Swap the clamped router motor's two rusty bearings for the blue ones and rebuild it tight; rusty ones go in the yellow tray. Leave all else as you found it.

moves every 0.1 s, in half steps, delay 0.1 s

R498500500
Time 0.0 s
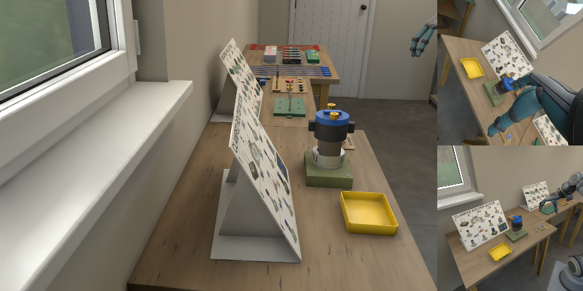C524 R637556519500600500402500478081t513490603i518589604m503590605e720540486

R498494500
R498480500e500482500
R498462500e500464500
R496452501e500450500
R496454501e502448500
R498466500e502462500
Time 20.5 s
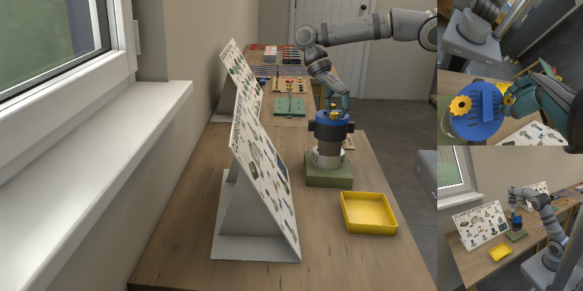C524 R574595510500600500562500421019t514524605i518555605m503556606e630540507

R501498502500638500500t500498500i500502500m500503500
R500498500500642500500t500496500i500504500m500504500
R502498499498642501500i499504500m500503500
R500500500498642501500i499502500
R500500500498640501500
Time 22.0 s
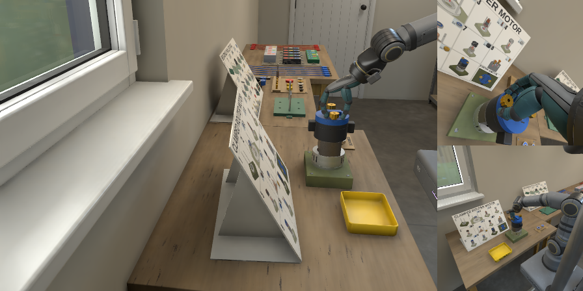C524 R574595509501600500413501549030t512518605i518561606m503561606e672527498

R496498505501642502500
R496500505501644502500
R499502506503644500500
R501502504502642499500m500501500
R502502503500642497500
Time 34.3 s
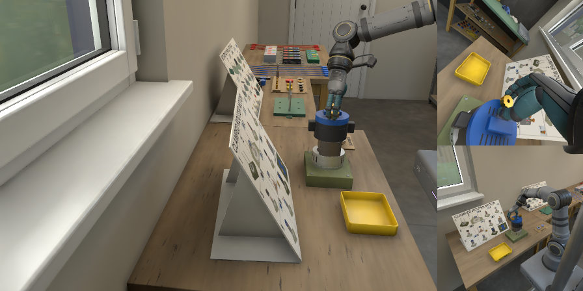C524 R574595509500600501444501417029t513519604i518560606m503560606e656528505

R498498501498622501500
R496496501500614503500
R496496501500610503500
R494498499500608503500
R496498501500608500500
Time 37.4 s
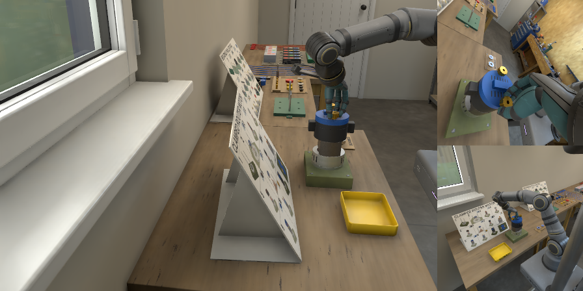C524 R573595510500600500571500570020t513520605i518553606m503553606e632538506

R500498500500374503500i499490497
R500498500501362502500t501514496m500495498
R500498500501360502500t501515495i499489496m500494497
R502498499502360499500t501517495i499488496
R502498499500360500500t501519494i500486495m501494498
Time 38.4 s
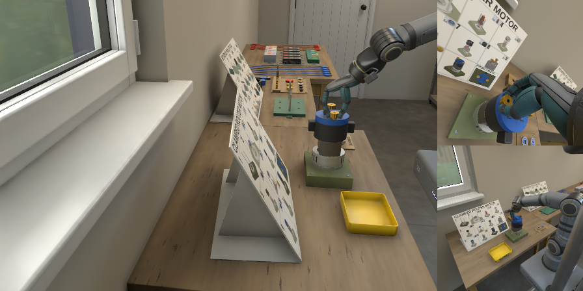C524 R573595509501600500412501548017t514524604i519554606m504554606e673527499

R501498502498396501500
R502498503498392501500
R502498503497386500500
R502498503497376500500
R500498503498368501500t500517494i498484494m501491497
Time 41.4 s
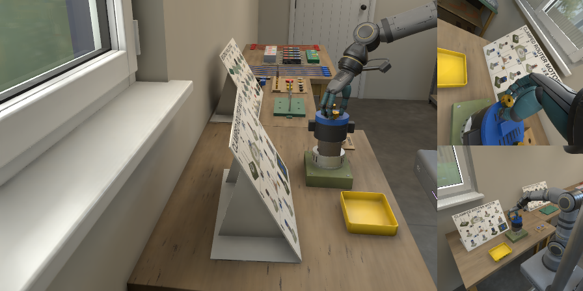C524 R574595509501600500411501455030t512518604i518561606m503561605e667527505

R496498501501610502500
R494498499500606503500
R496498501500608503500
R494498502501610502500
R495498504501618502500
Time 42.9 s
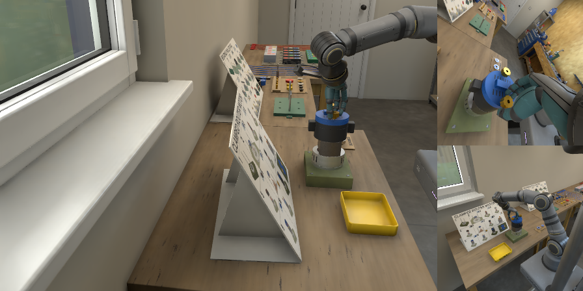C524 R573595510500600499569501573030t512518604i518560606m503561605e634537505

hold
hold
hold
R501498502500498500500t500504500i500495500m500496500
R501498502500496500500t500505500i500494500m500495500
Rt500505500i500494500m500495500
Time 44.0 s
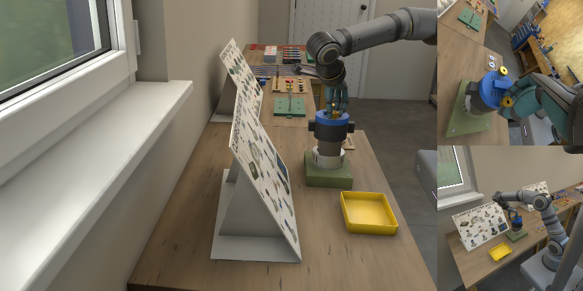C524 R573595510500600500569500572020t513520605i518554606m503553606e632538505

R499498498500374500500t501518495i499489496m501497498
R500498497500362500500t501514496m500496498
R502498499500360500500t501516495i500488496m500495498
R502498499501360502500t501517495i500487496m500494498
R504498499501360502500t500519494i499485495
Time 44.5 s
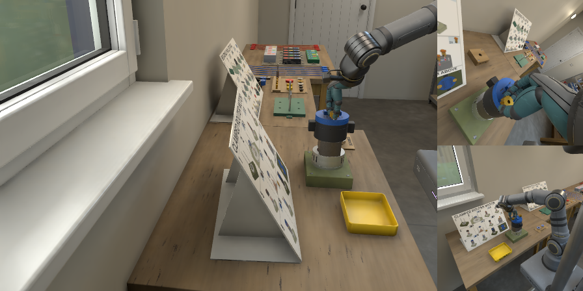C524 R573595509500600499493501600018t514523604i518553605m503554605e651529503

R504498499501360502500m500493498
R504498502500368500500
R504498502501378502500m501493497
R504498505500386503500
R504498505500392503500
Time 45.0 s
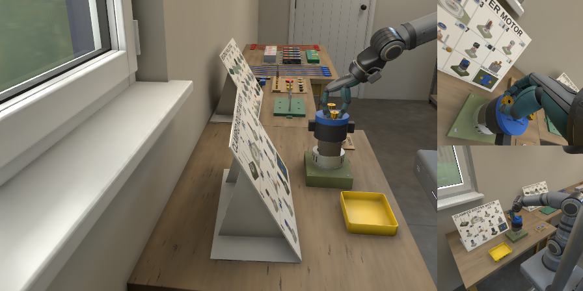C524 R573595508501600500408501539016t514525604i518553606m503555605e673527499

R502498506498396501500
R502498506498392501500
R502498506497386500500
R499498506497376500500
R499498506498368501500t499517494m500491496
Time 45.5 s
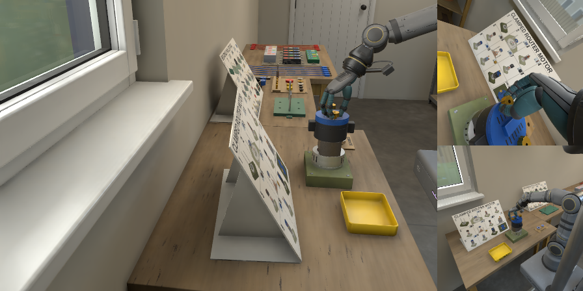C524 R574595509501600501409501459016t513525604i518553606m503555605e671527505

R499498506498362501500
R499498506498360501500
R496498505497360500500
R496498505497358500500
R496500505497358500500
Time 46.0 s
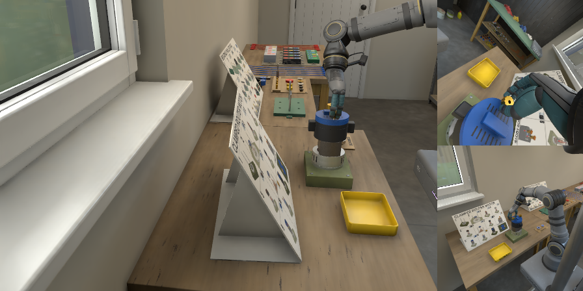C524 R574594509500600501488501401016t513525604i518552606m503555605e647531505

R496500505499358498500
R497498502498384497500
R497496502498430497500
R498492501499470498500
R497492500
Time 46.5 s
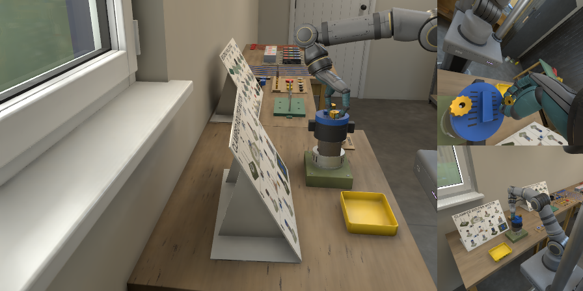C524 R574594510500600500565500424016t513525604i518552606m503554605e629541506

R497492500
R500496500t500512496i499491497m501494498
hold
Rt501513496
Ri500492497
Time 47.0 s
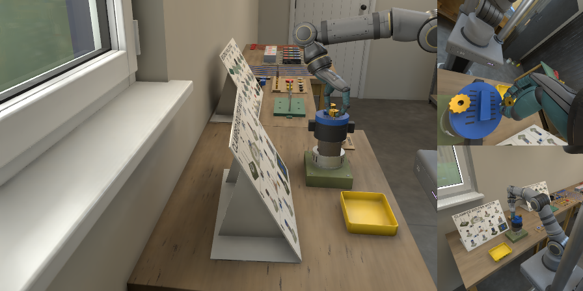C524 R574593510500600500566500425017t511523604i518551605m503554605e629541506

hold
hold
hold
R501498502t503513496
hold
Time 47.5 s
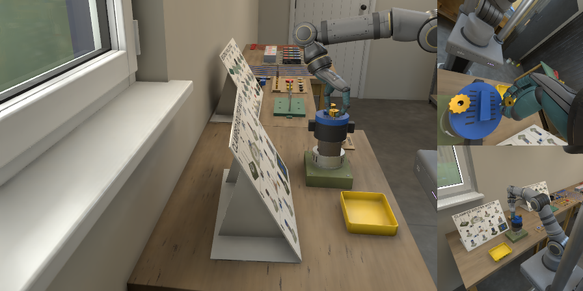C524 R574593510500600500566500425017t511523604i518551605m503555605e629541506

hold
R501484502
R504470502500502500500
R522464513500510500500
R543472528500522500500
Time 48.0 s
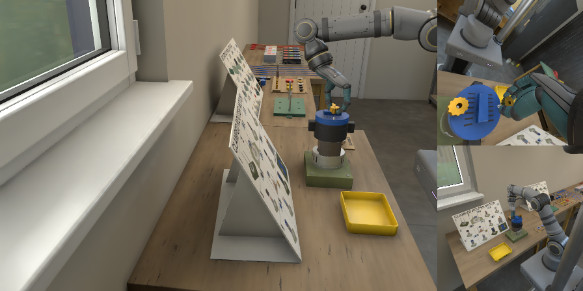C524 R574590510500600500565500424017t512523604i518551605m503554605e629541506

R571492547500540500500
R592516559500556500500
R603540563500570500500t502515496i499491497
R602560562499578498500t503517495i499490496m501493497
R593580556499582498500t503519494i499488496
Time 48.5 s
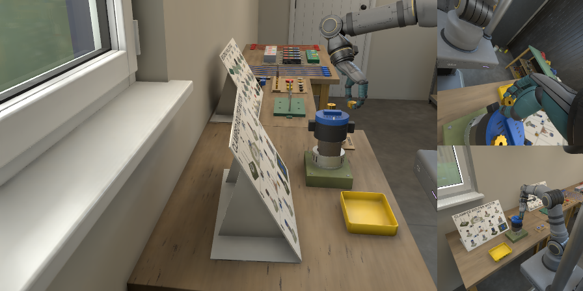C524 R591592520499600500534500406017t512524604i518551605m503554605e645532508

R581596550499586498500m500492497
R569610541502588499500
R558618535502588499500
R544624527502586499500
R533624521500584500500
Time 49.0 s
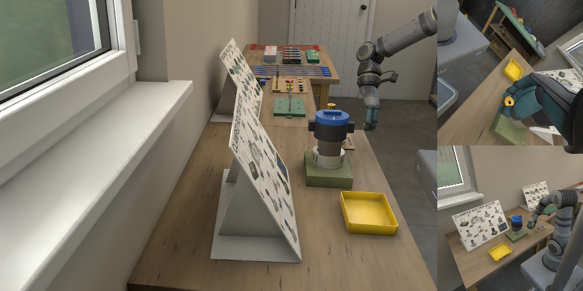C524 R607615530500600500470500405016t513524604i519550605m503554605e659528509

R521614515500574500500
R513598508502562499500
R506576505502546499500
R504558502502532499500
R501544502500518500500
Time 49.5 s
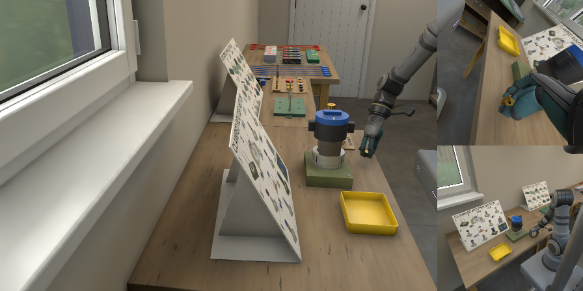C524 R611637532500600500428500430016t513524604i519550605m503554605e655529512

R501534502
R498520501500502500500t501513496i498493497m501495498
R498510501
hold
hold
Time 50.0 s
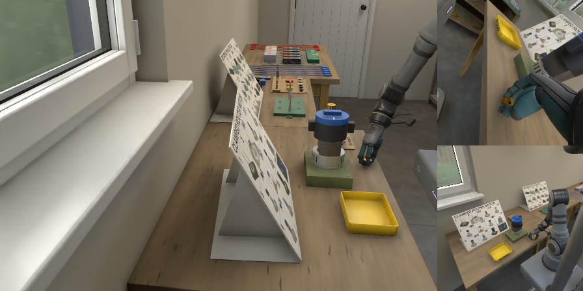C524 R611643532500600500425500434016t513524604i518551605m503554605e650531514

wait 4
R497500500
hold
hold
hold
R500498500t501510497i500494498m501496498
Rt500503499i500498499m500498499
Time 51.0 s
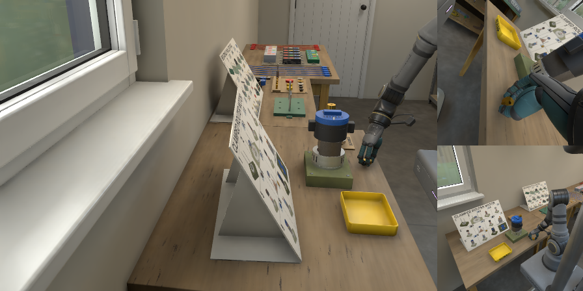C524 R611643532500600500425500434017t513524604i518551605m503554605e650531514

R498496501t500499500i500501500m500501500
R498492501t500499500m500501500
R498474501t500499500i500502500m500502500
R498450501t500498500i500503500m500502500
R494414502500502500500t500495500i500508500m500505500
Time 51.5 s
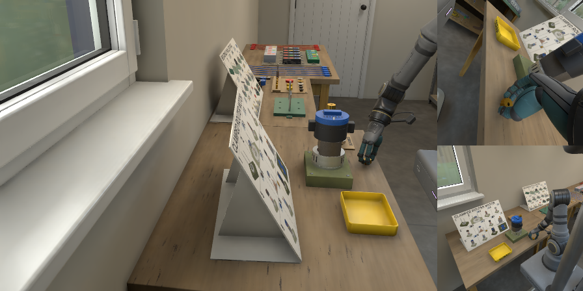C524 R611640532500600500425500434021t513521604i518553605m503556605e651530514

R486388505500506500500i500508500m500506500
R474372509500512500500i500506500
R461370511500520500500
R446374514500528500500
R435380516500536500500i500501500
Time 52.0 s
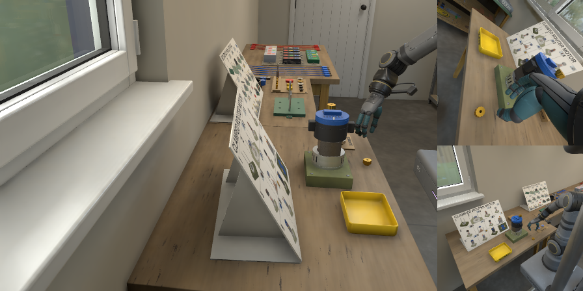C524 R607618533500600500421500439033t512517604i518562605m503562605e671527507

R425386515499548498500
R417390516498560501500
R411394513498578501500
R410400509498594501500
R417416501498606501500
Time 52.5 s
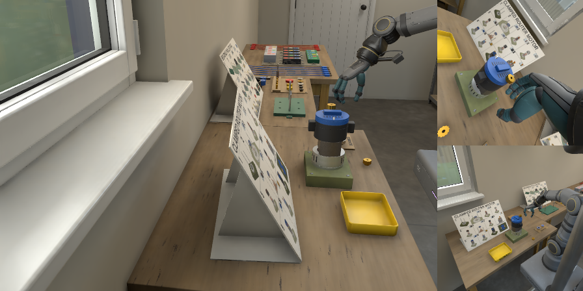C524 R589591537501600500402501479034t512517604i518563605m503563605e677527503

R429434495500614503500
R447452489500618503500
R461466484500620503500
R473480483501624502500
R481490481501630502500
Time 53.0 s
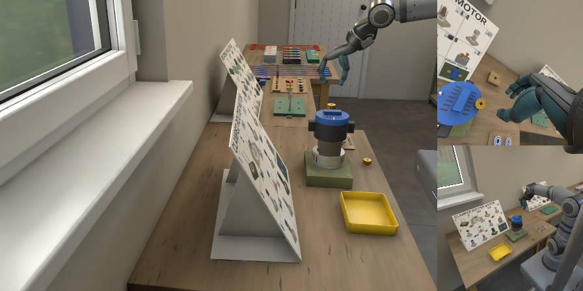C524 R578580535502600499415502552034t512517604i518563605m503563605e674527498

R489500481502632503500
R494510482502634503500
R498518484503634500500
R502526486503634500500
R505534489502634499500
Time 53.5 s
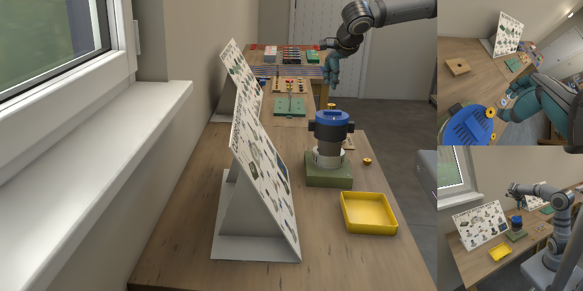C524 R575580531500600499506501600034t512517604i518563605m503563605e657528505

R506540491502634499500
R504544495500622497500
R502544496500602497500
R502546499502570499500
R503548500
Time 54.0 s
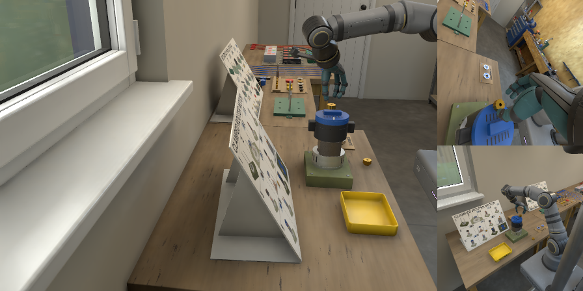C524 R576588529500600500578500563034t512517604i518563605m503563605e635537513

R501540502500514500500
hold
hold
hold
R500500500
hold
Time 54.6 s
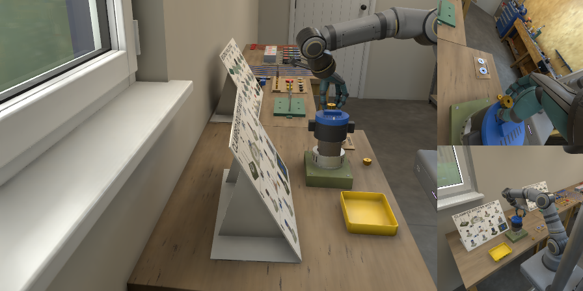C524 R576595529500600500587500549034t512517604i518563605m503563605e632540514

Rt500504500i500496500m500496500
hold
Rt500504500i500496500m500496500
Rt500503500i500496500m500496500
Rt500503500i500496500m500496500
Rt500503500i500496500m500496500
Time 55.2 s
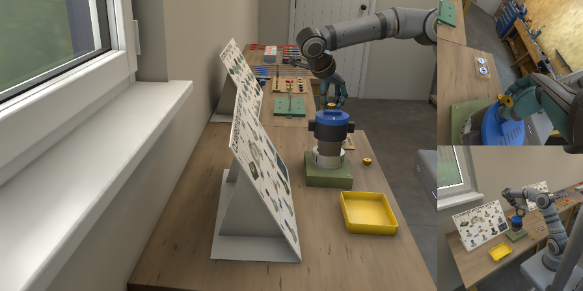C524 R576595529500600500587500549023t513521604i518557605m503557605e632540514

Rt500503500i500501500m500496500
Rt501500500i500499500m501500500
Rt501507498i499494498m500498499
Rt501513496i499490497m500496498
R498500501500470500500t501510497i499492498
R498500501500424500500t501511497i500492498
R500498500501384502500t501511497e576454479
R500498500501364502500i500492498m501496499
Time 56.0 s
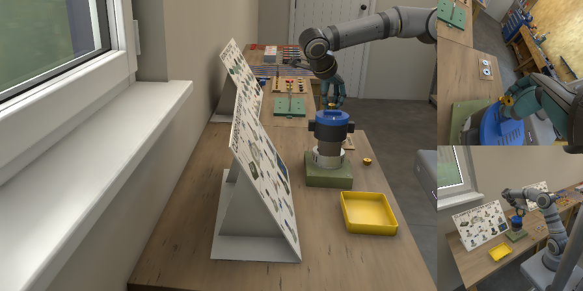C524 R576596529500600500578500563018t513524604i518555605m503555605e635538513

R500498500500358500500t500513497i499491498m501495499
R500498500500358500500t500515496i499490497m501494498
R500498500500358500500t500516495i499490497
R502500499500358500500t501518494i499489496m500493497
R502500499501364502500
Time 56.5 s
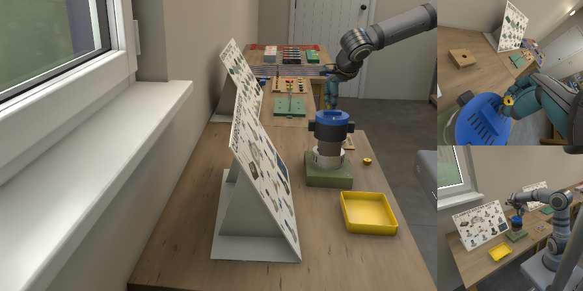C524 R576595528500600499496501600017t513524604i518554605m503554605e658528504

R500498500501374502500
R500498500501384502500
R498498501500392503500t499516494i500487496
R500498503500396503500
R500498503498396501500
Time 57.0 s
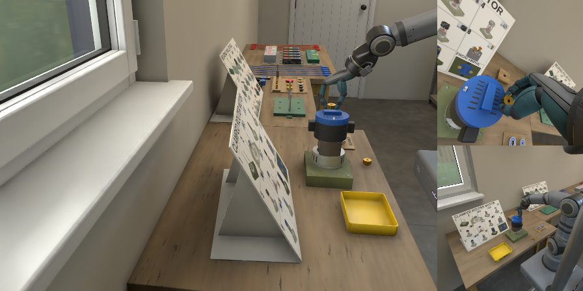C524 R577595528501600500411501546017t514525604i517555605m503554605e673527498

R500498503500390500500
R498498501500384500500
R498498501500374503500
R498498501500366503500
R497498502500358503500
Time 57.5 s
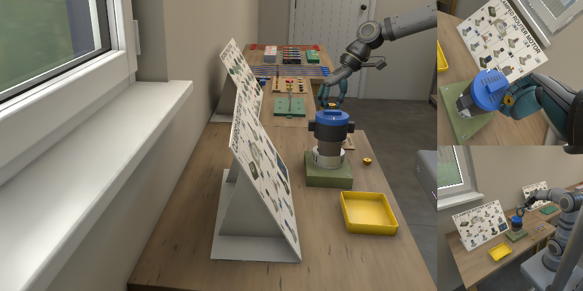C524 R577595528501600500406501467017t513525604i518554605m503554605e667527505

R498498504498356501500
R497498502500356500500
R498500501500356500500t499518494i499490497
R498500501500356500500
R498500501499360498500
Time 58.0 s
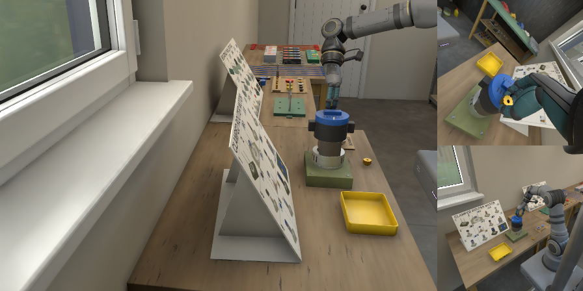C524 R577595528500600501483501401017t514524604i518554605m503553604e643534513

R498498501499394498500
hold
hold
R500498500502494499500
Rt497518494i499489496
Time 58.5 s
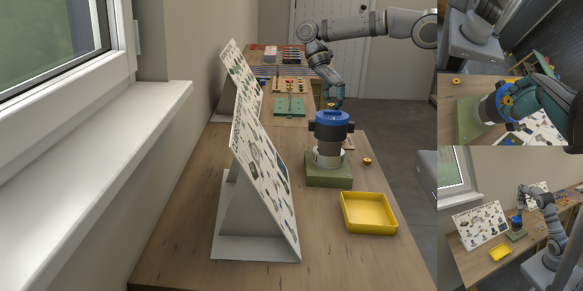C524 R577595529500600499548499413017t514524604i518554605m503554605e631541516

hold
Rt498515495i500490497m501495498
R497500500500504500500t500506498i500496499m500498499
R497500500500510500500t501500500i500501500m499500500
R499500498500544500500t501499500i499502500m500501500
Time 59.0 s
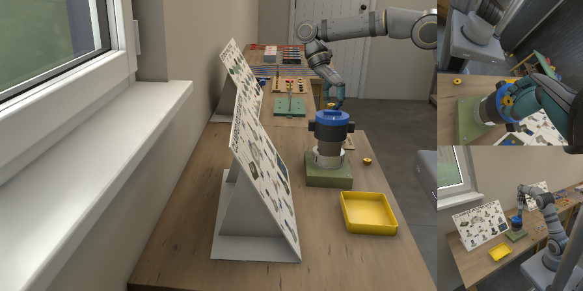C524 R577595529500600500549500413018t512524604i518554605m503554605e631541516

R499500498500588500500t500499500i499502500m500502500
R500498500500622500500t500498500i500502500m500503500
R502498499500638500500t500498500i500503500m500504500
R500498500500642500500t500498500m500504500
R499498498500642500500
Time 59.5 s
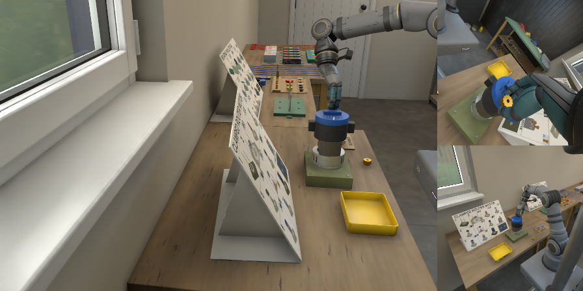C524 R577595528500600500488500401024t513521604i518558605m503557605e642534514

R500500500500642500500i500501500
R500500500500640500500t500499500
R498500501500634500500
R498498501500624503500m501501501
R496498501500616503500
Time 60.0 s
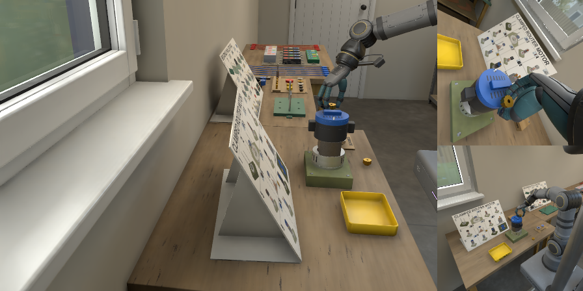C524 R577596528501600500408501461028t513519604i518560605m503560605e666527506

R496496501500610503500
R496498501501608502500
R496498501501608502500
R494498502501610502500
R495498504501614502500
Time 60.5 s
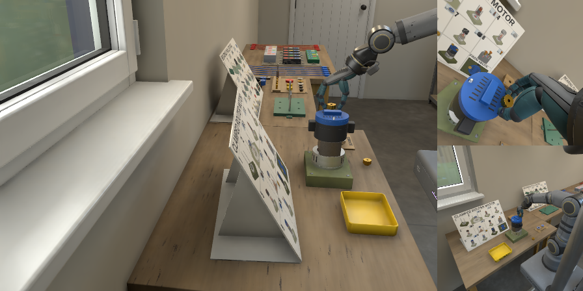C524 R577595528501600500409501542029t513519604i518560605m504561605e674527499

R495500504501624502500
R496498505501634502500
R496498505501642502500
R496498505501644502500
R498500504503644500500
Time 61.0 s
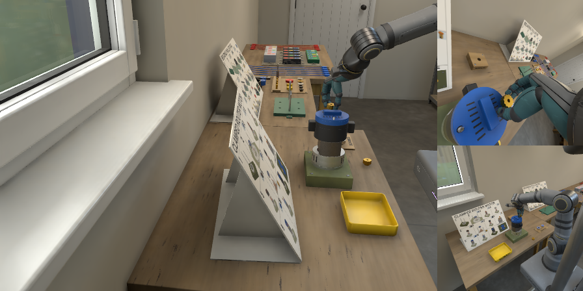C524 R576595528500600499480501598029t513519604i518560605m504561605e660528503

R501500504502642499500
R502500503500642497500
R504500502500630497500
R503500500500590497500
R501500502
